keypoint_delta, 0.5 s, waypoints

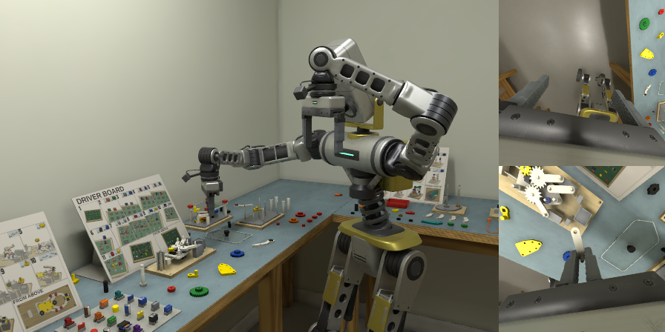R -151 476 1611, 0 100 0, -26 0 97, 12. L 178 167 1129, 0 100 0, -50 0 87, 110. Base. Camera 629, 0 19 98, 100 2 0

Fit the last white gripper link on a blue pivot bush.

R456509442500500513497500487 L500500500 B500500500
